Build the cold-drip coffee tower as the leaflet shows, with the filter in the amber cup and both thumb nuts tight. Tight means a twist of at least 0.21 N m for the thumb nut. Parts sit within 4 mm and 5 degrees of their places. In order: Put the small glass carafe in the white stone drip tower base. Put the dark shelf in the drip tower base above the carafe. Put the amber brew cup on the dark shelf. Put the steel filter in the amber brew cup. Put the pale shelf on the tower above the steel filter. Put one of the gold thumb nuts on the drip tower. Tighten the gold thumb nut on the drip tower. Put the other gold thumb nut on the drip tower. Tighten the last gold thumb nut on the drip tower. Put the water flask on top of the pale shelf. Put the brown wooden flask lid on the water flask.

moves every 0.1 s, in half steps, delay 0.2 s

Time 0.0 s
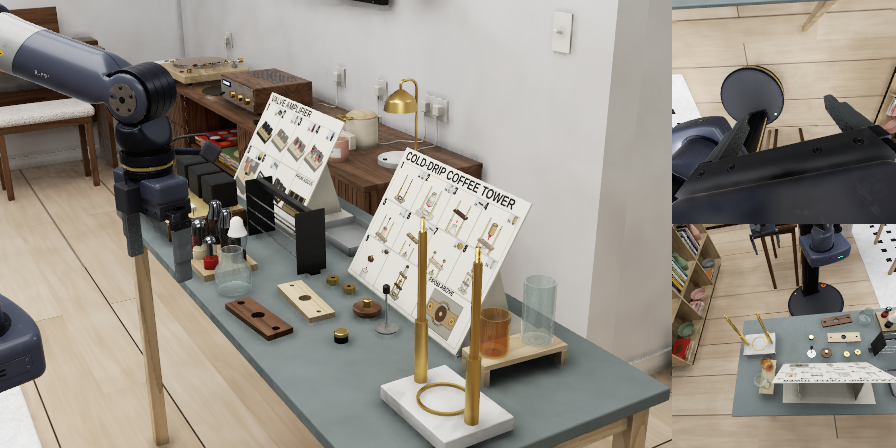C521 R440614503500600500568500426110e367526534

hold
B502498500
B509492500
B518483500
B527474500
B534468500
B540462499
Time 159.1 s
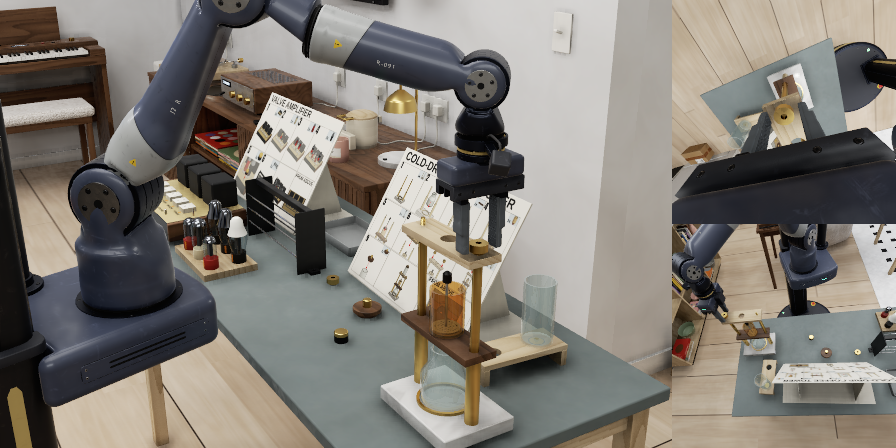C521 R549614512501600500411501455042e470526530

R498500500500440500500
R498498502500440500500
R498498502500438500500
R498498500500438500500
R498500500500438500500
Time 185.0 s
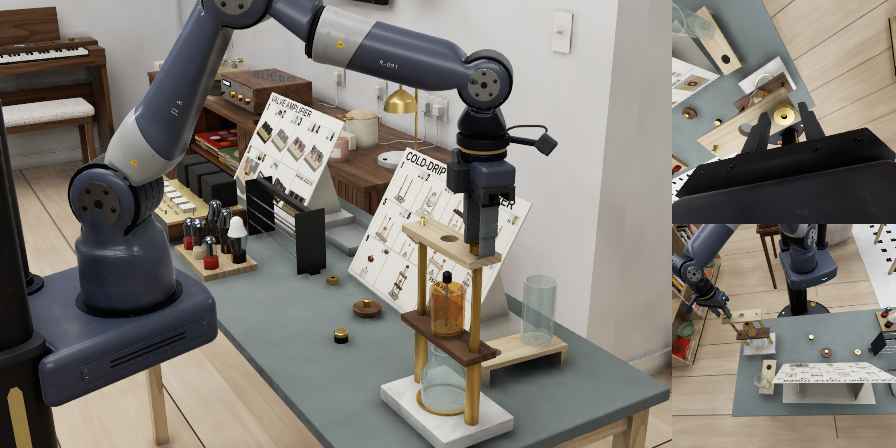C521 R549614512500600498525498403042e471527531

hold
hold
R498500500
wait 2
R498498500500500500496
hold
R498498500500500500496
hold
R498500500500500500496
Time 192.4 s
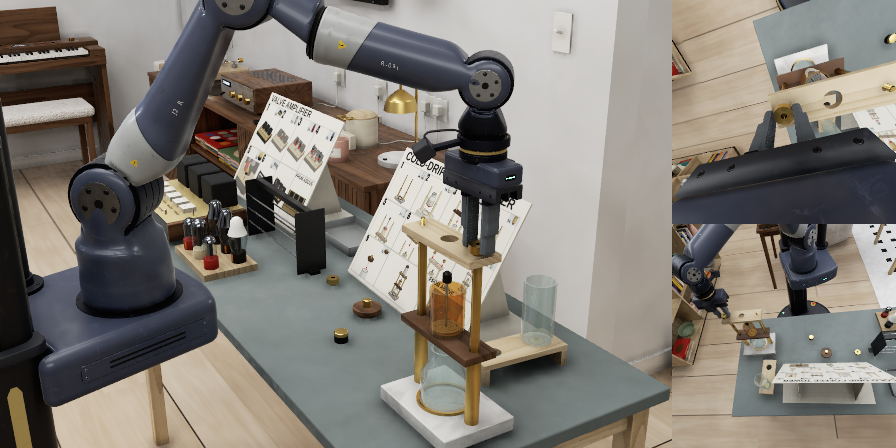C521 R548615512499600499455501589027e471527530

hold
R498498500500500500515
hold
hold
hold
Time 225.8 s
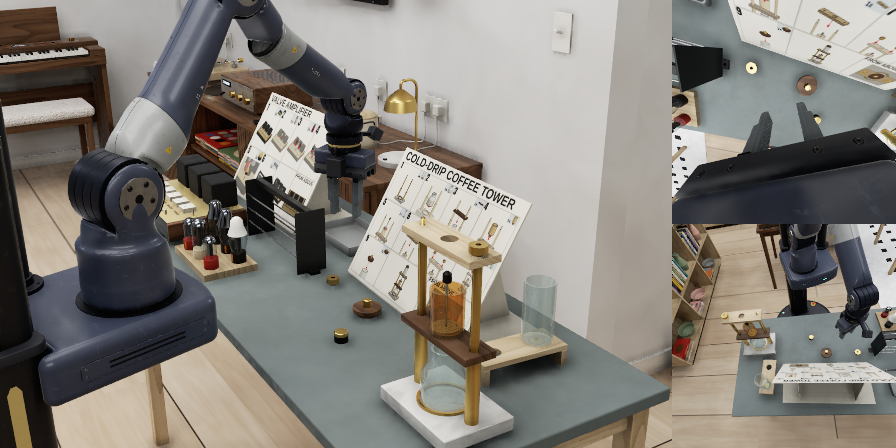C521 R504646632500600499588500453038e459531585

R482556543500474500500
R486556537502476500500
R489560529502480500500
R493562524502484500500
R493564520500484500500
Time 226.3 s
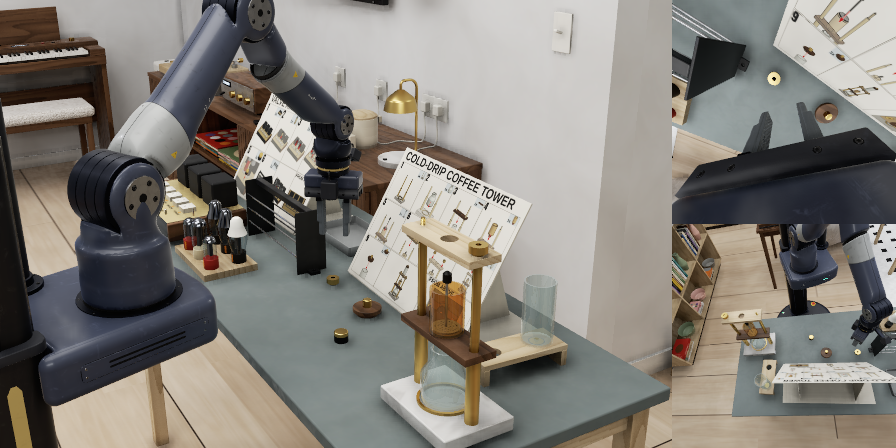C521 R499662646500600499598500478038e462542598

R495562518500486500500
R497552516502488500500
R499538512502490500500
R498526506
R498516504500498500500
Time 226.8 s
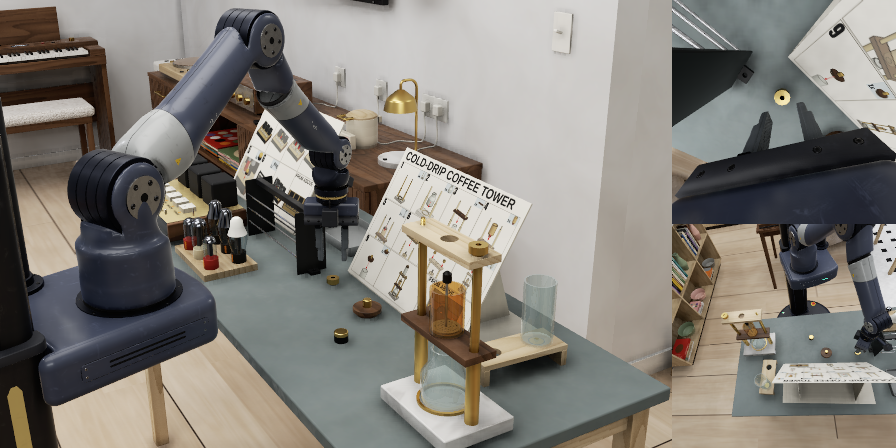C521 R497678651500600499600500491038e465554606

R500506502
R500500500
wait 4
R500498496
hold
hold
hold
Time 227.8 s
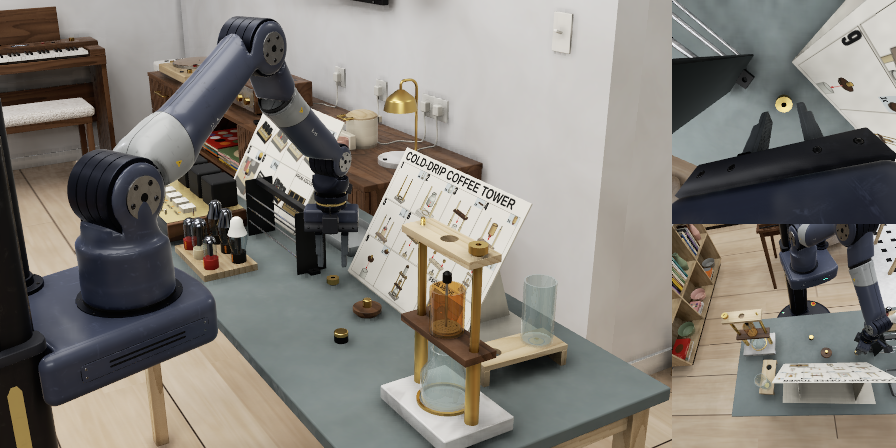C521 R497681653500600499600500493038e465558608

R500504498
R500510498
R500516498
R500520498
R500524498
R500524498
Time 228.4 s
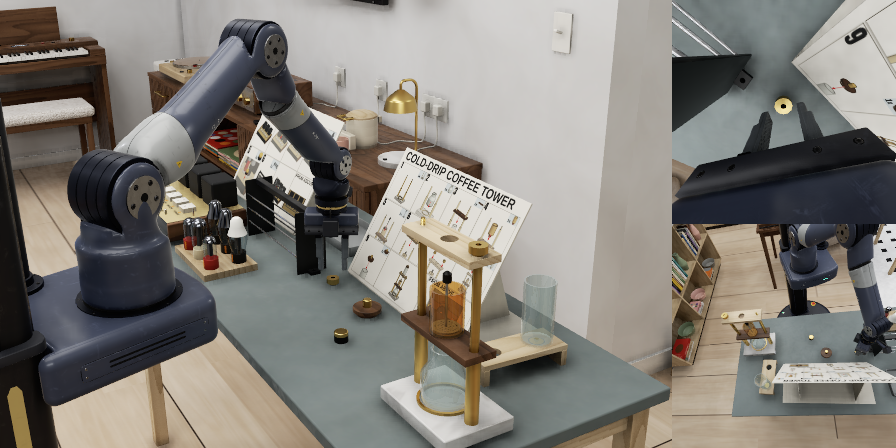C521 R497683652500600499600500493038e466559609

R500520498
R500514498
R498510496
R498506496
R498502498
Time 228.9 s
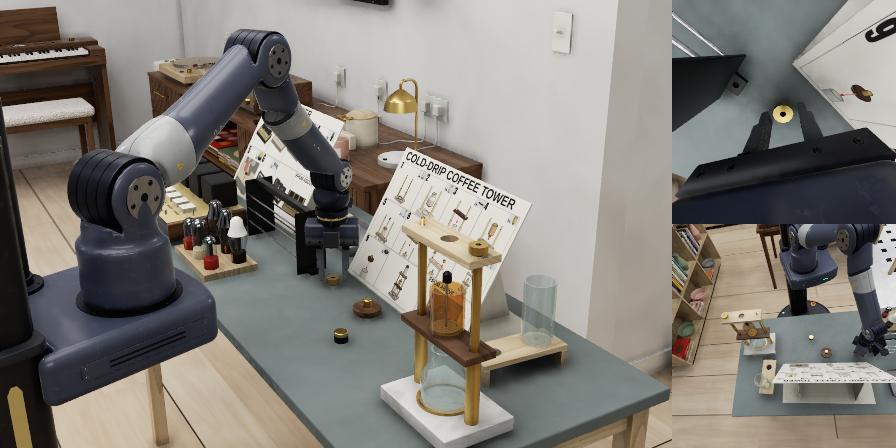C521 R497689652500600499600500493038e467564610

hold
hold
hold
R500498498500498500494
hold
R500498498500500500494
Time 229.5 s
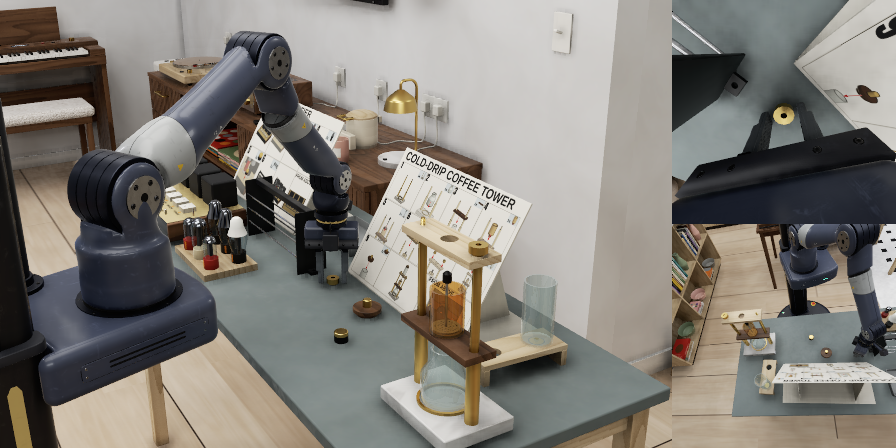C521 R497691652500600499600500493038e467564611

hold
R498498498502500500494
hold
R500498498
hold
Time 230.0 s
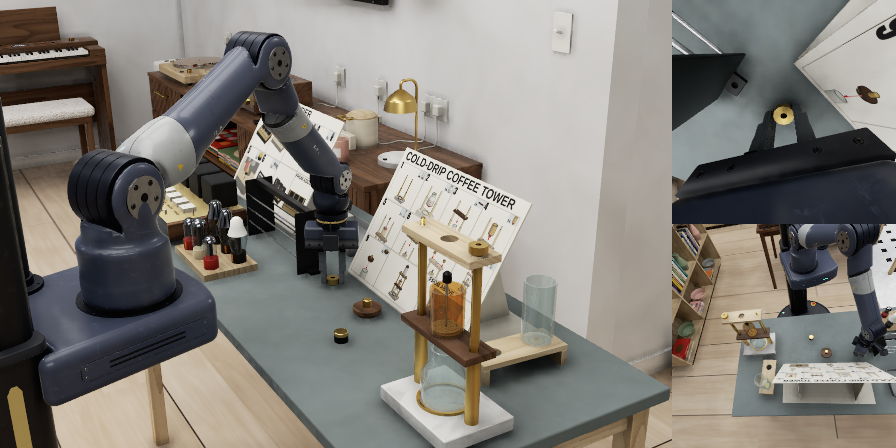C521 R497690652500600500600500493027e467564611

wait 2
R500492498
R502482498
R502468494
R502456492
R502434492
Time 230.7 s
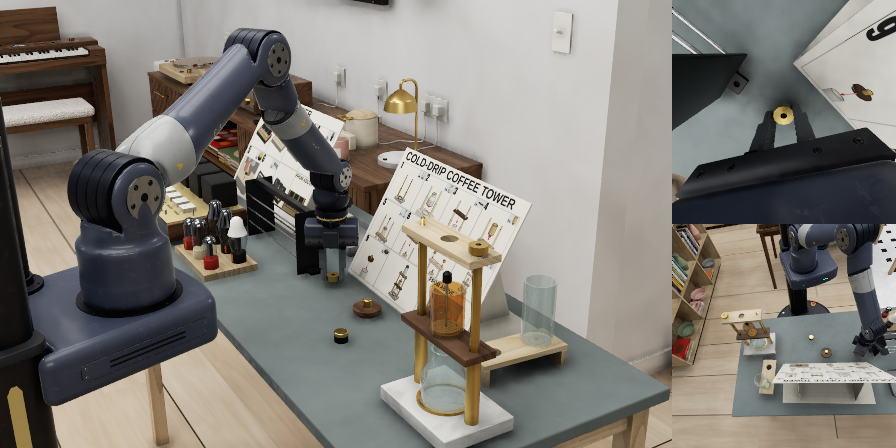C521 R497688652500600500600500494026e467563610

R502420492
R503420484498502500500
R507424476498506500500
R512426461500510500500
R517426445500512500500
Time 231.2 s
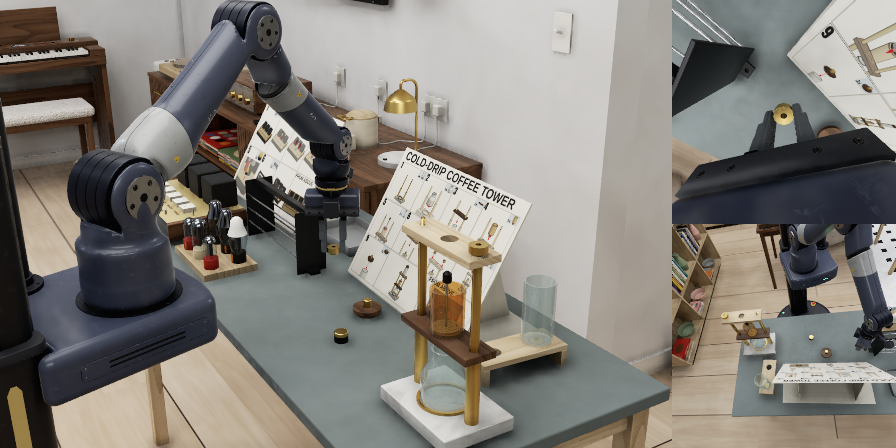C521 R498670649500600499600500492026e464550604

R521428431500514500500
R522428423500518500500
R524426419500520500500
R526422417500520500500
R524424415498520500500
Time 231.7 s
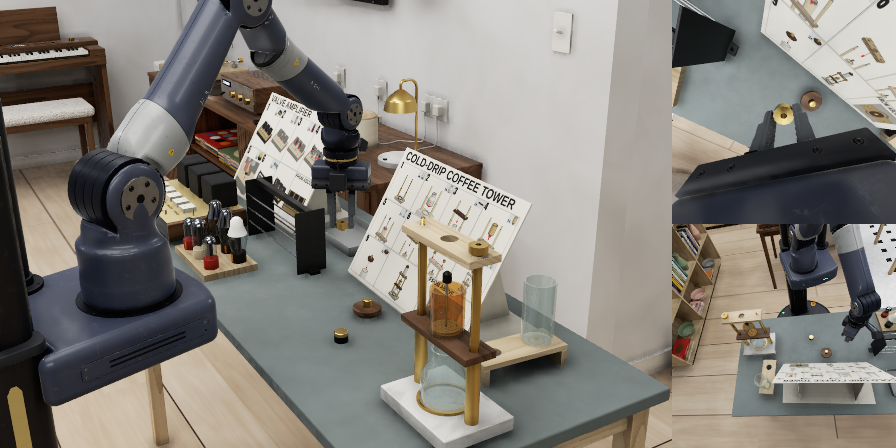C521 R504650633500600500598500479026e461535590

R522426417498520500500
R526426417498520500500
R528430421500518500500
R528434421500518500500
R526438423498520500500
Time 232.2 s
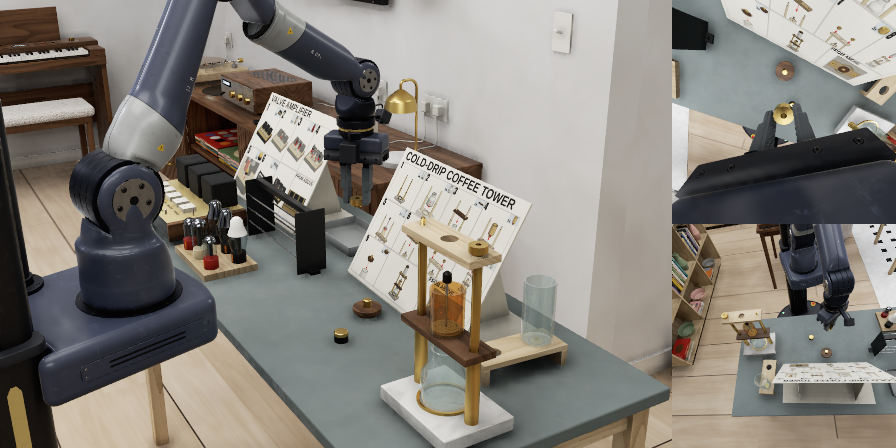C521 R511630611500600500592500461026e456522572

R526446419498520500500
R528452417500518500500
R526456417500518500500
R526456417498518498500
R522464417498516498500
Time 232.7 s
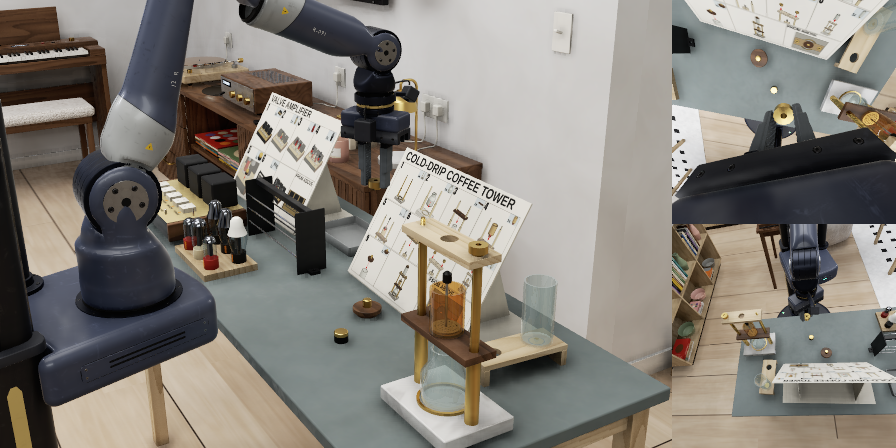C521 R518615589500600500584500445026e451516559

R522470417500516500500
R524476419500516500500
R524476417498516500500
R524478417498516500500
R524478417500516500500
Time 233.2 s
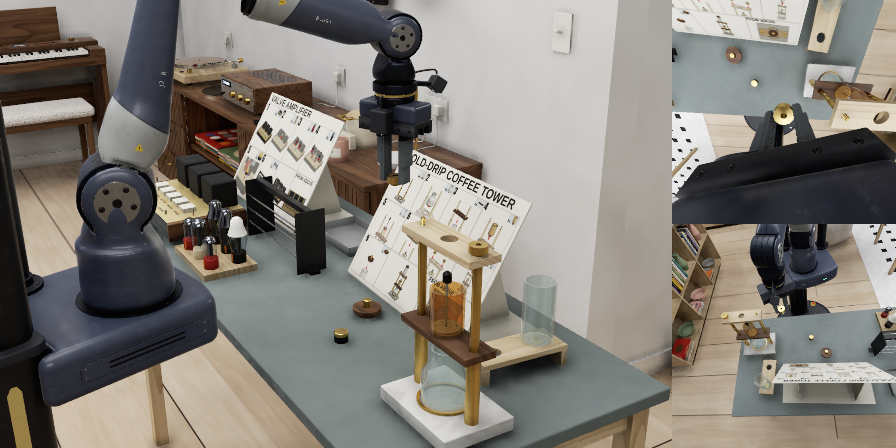C521 R525607567500600500574500433026e449514550

R523486429500514500500
R517494439498510500500
R514508455498506500500
R509520470
R507524480
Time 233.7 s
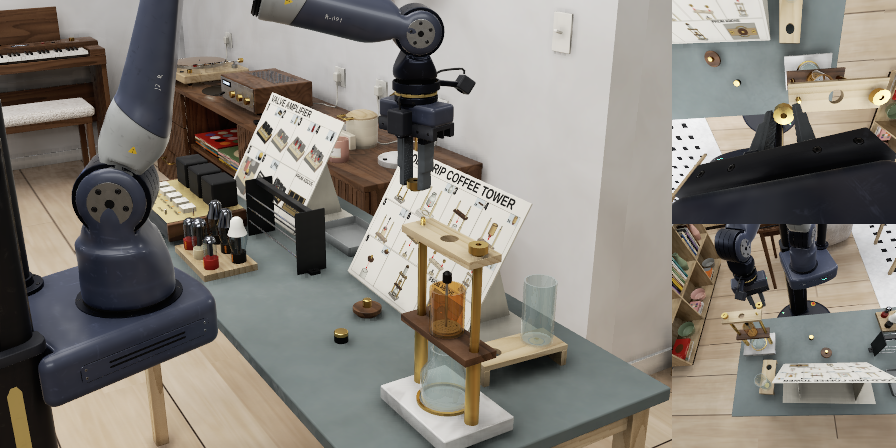C521 R531603547500600499565499424026e451515544

R505518484500500498500
R504512490
R502508496
hold
R500500498
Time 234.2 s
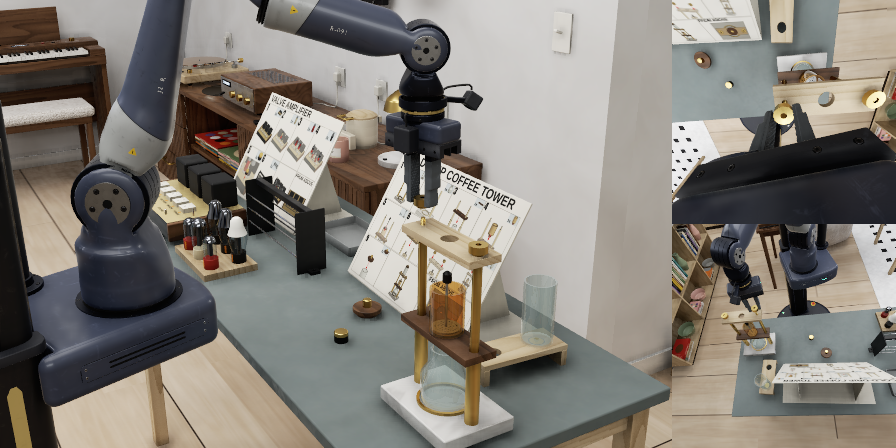C521 R532608543501600499565499424026e454516543

hold
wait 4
R498498502
hold
hold
hold
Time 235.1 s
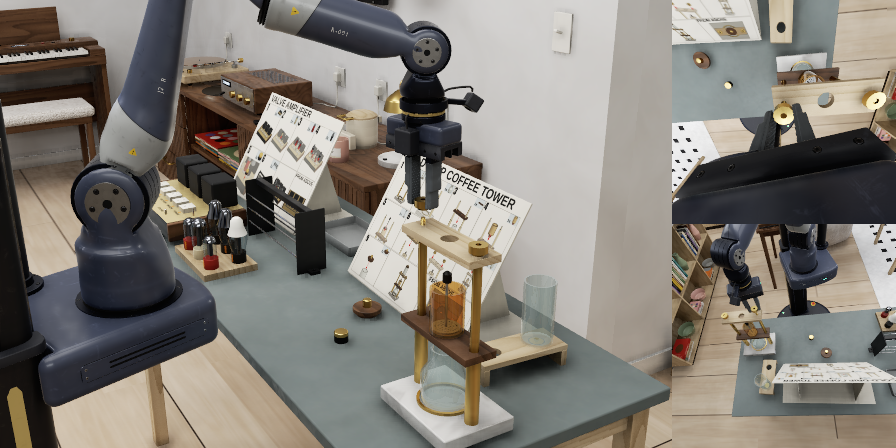C521 R533609543501600499565499424026e454516543

R500500500
R500502500
R498504500
R498506500
R500506500
R500506498
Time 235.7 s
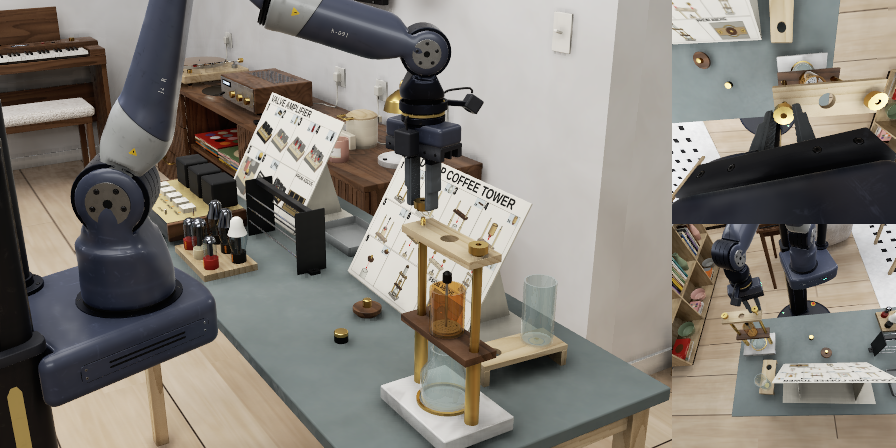C521 R532609543501600499565499424026e455516543

R500506498
R498504498
R498504498
R498504500
hold
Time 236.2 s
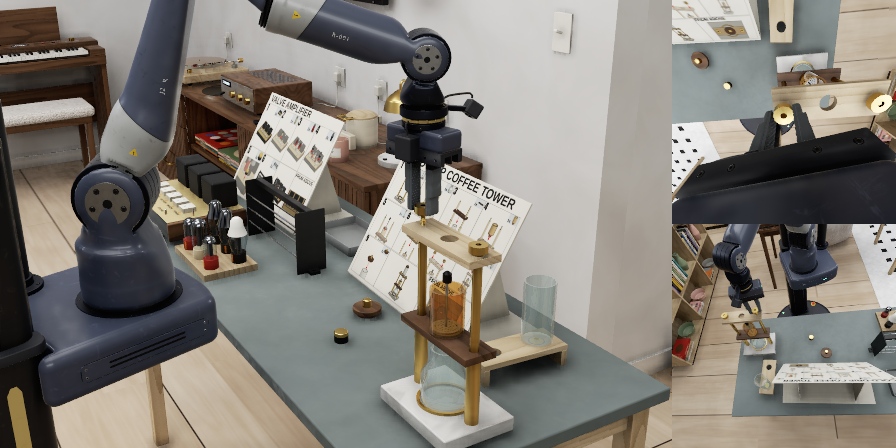C521 R533611543501600499565499424026e455517543

R500500500
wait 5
R498500500
hold
R500500498
R500500498
hold
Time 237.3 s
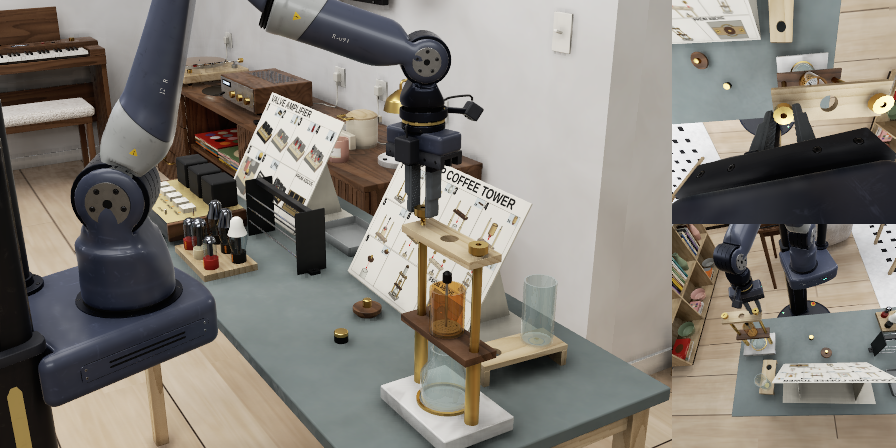C521 R533612543501600499565499424026e456517543

R498500498
hold
R498502500
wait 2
R500500500
R500502500
hold
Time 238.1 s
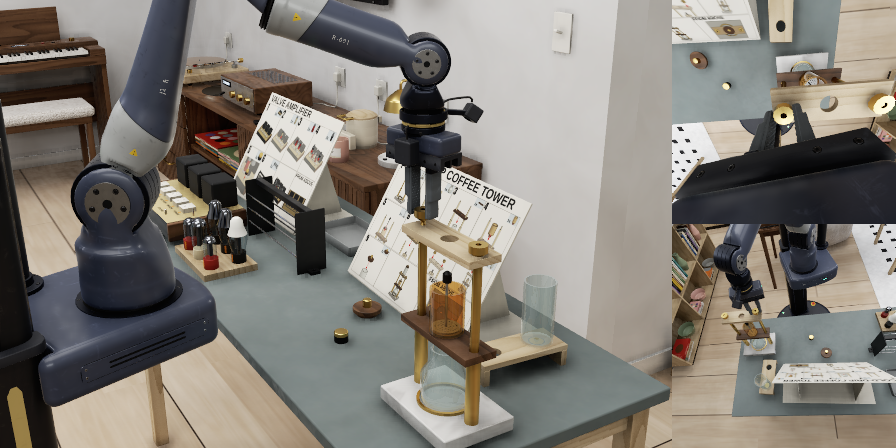C521 R533613542501600499565499424026e456517542

R500502500
hold
R500502500
hold
hold
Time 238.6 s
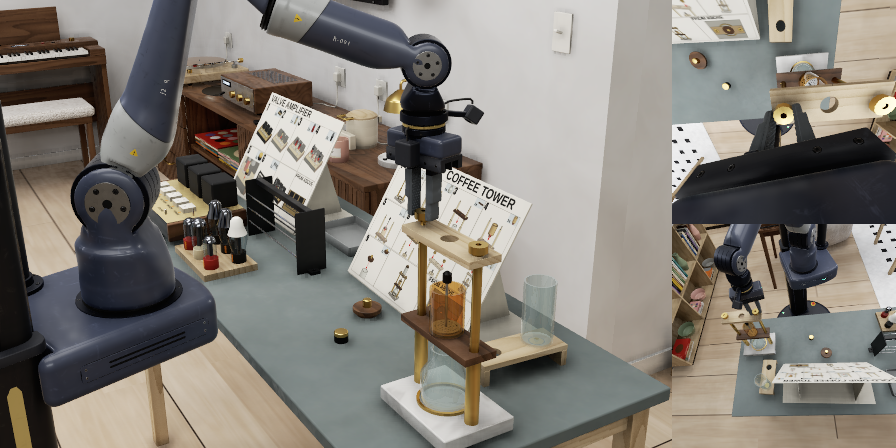C521 R533613542500600499565499424026e456517542

R500500500
R500502500
hold
hold
hold
R500502500
R500504500
R500500500
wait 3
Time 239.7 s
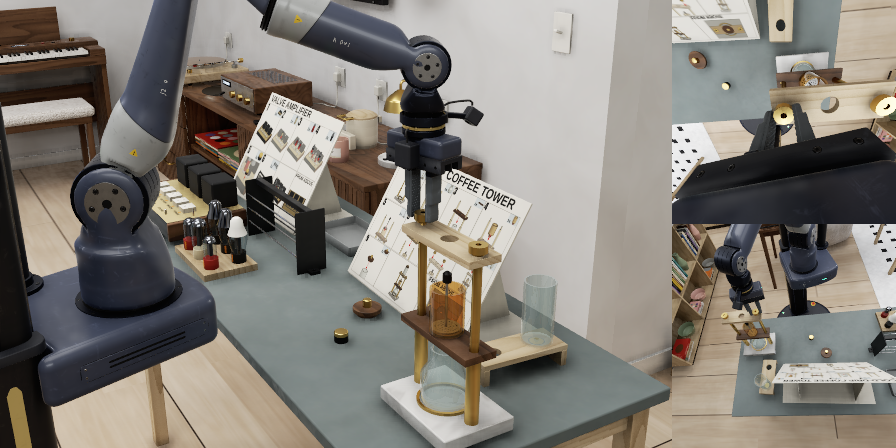C521 R533614542500600499565499424026e457517542

hold
hold
R500500500500500500506
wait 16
R500500500500502500500
R500500500500514500500
R500500500500526500500
R500500500500530500500
R500500500500532498500
R500500500500532498500
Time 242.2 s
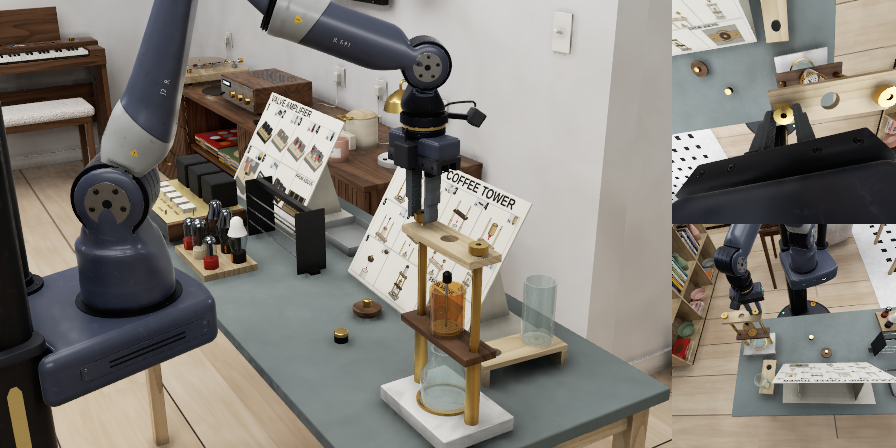C521 R533614542500600499555499416027e457517542

R500500500500530500500
R502500500500530500500
R502500500500532500500
R502500500500532500500
R500500500500532498500
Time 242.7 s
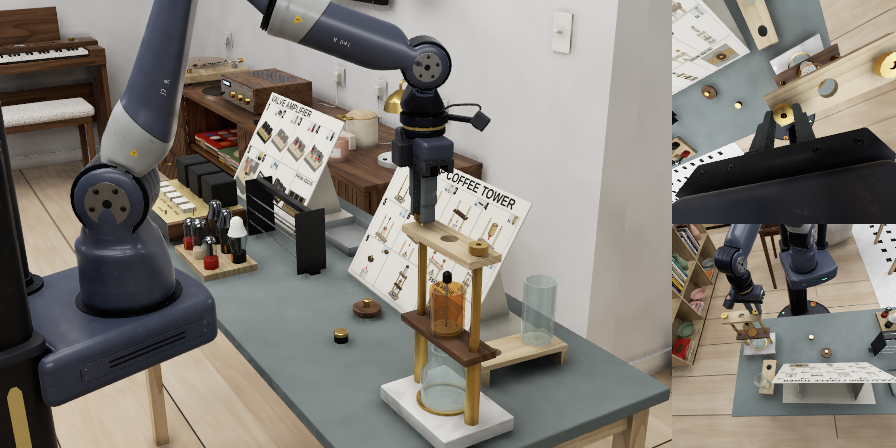C521 R533614542500600499529499404027e457517542

R500500500500530498500
R500500500500530500500
R500500500500530500500
R500500500502530500500
R500500500502532500500
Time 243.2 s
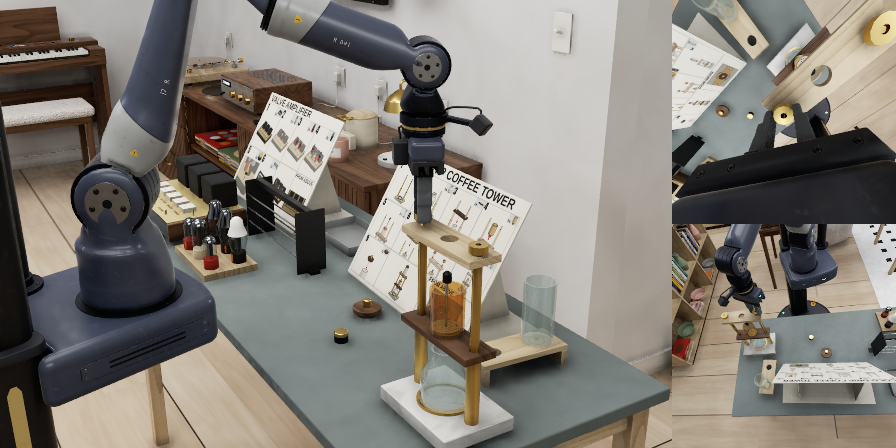C521 R533614542500600499500499400027e457517543

R500500500500532498500
R500500500500530498500
R500500500500528500500
R500500498500518500500
hold
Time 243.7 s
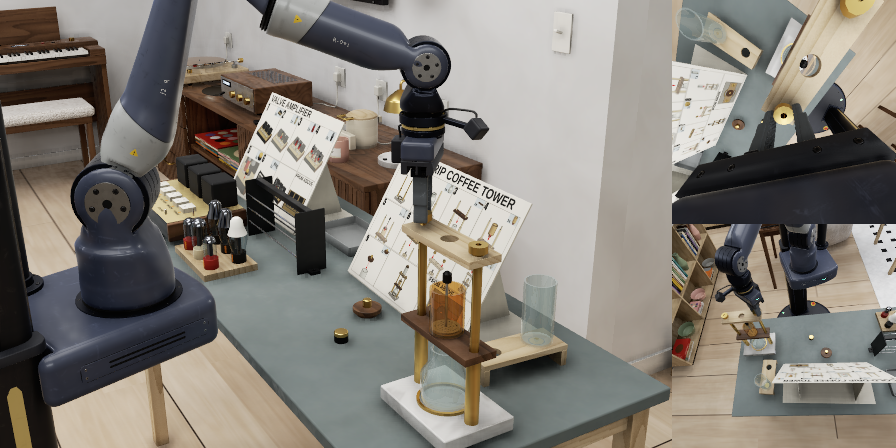C521 R533614542500600499471499404027e457517543

hold
R500498498500506500500
R500500500500536500500
R500500500500566500500
R500500500500578500500
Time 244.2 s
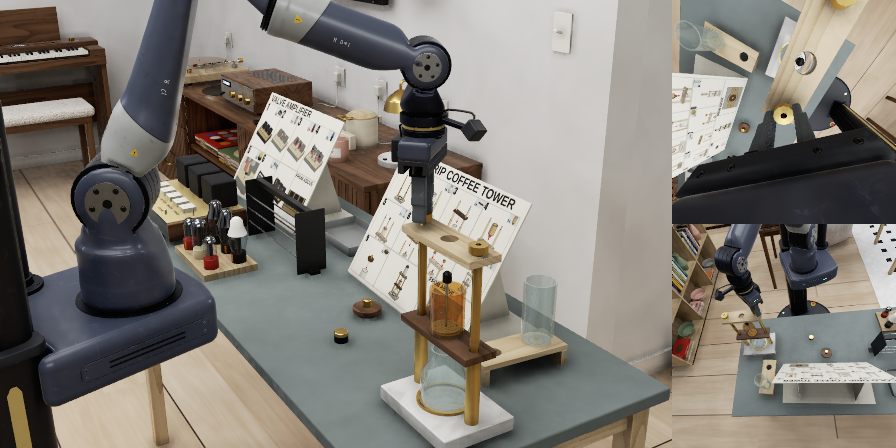C521 R533614542500600499461499408027e457517543

R500500498500580498500
R500500498500582498500
R500500498500582500500
R500498498502580500500
R500498498500580498500
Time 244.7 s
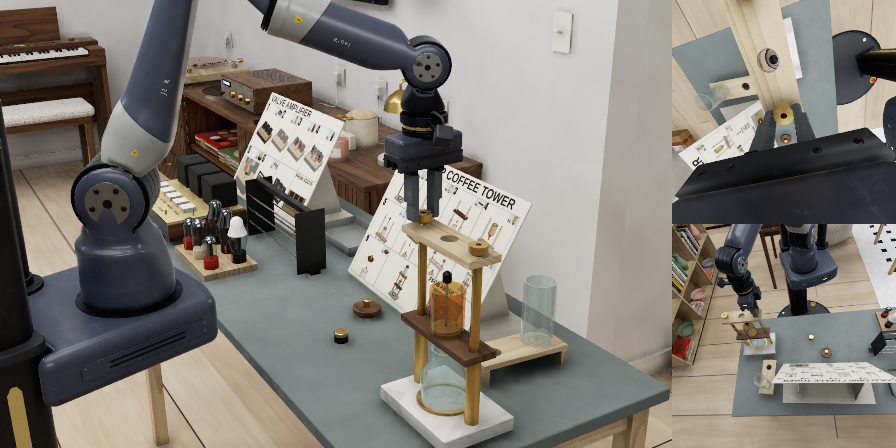C521 R533614542500600500410500457027e457517543

R500498498500582498500
R500498498500582498500
R500500496500582498500
R500500496500582500500
R500500496500580500500
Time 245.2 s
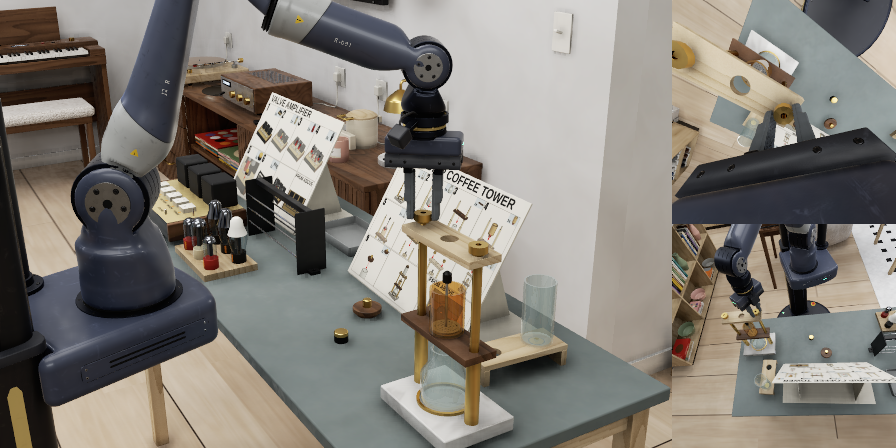C521 R533614542500600500405500531027e457517543

R500498496500580498500
R500498498500574498500
R500498498500544500500
R500498498500516500500
hold
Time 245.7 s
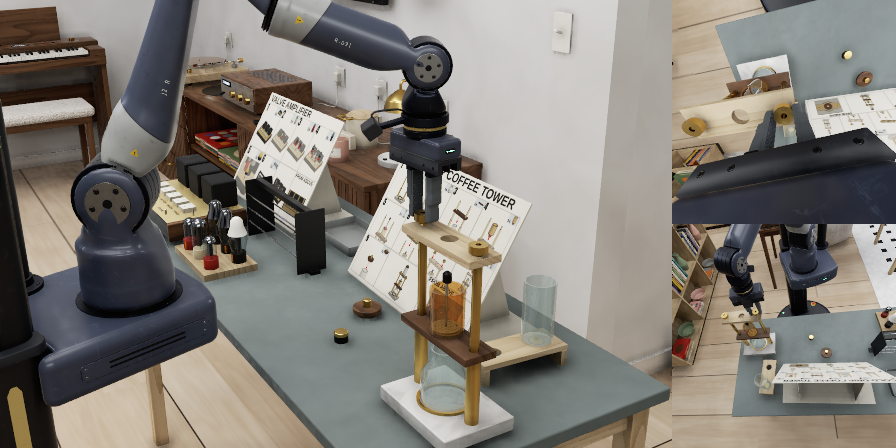C521 R533614542500600500447500585027e457517542

hold
R500500500500500500515
hold
hold
R498498500
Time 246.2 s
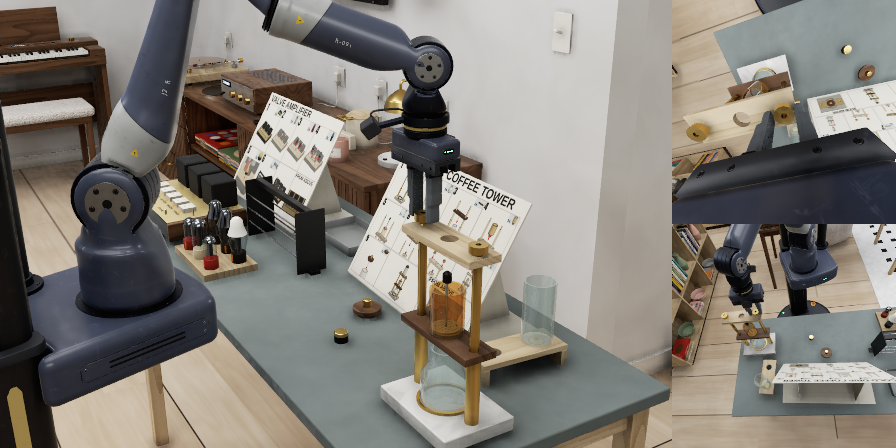C521 R533614542500600500450500587035e457517542

hold
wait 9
R498500498500494500500
R498500498500472500500
R498498498500450500500
R498498500500438500500
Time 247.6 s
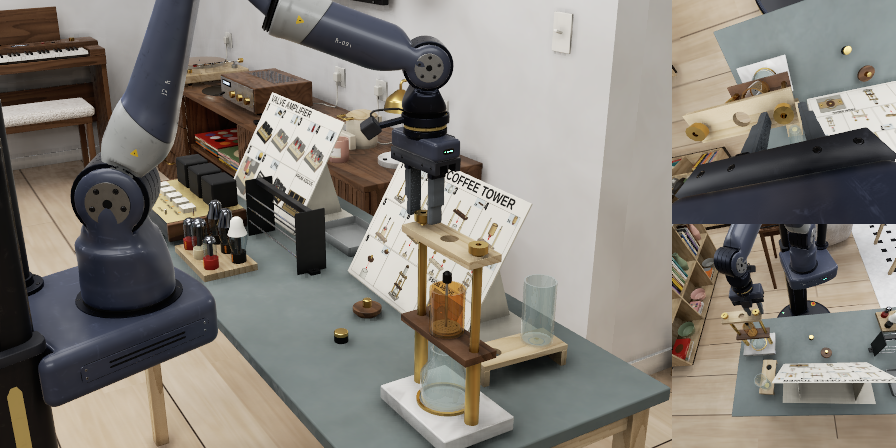C521 R533614542500600500448500586042e457517542

R498500500500438500500
R498500500500440500500
R498500500500438500500
R498498500500438500500
R500498500500438500500
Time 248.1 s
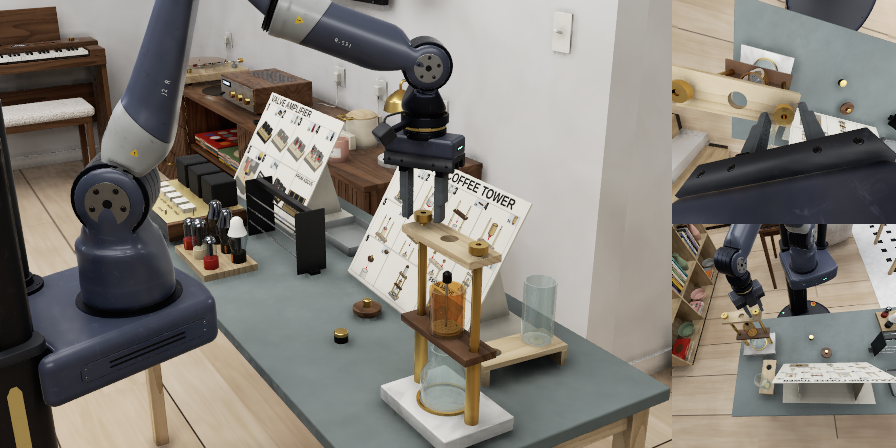C521 R532614542500600500412500548042e457517542

R500498500500438500500
R498500498500438500500
R498500498500438500500
R498500500500438500500
R500500500500438500500
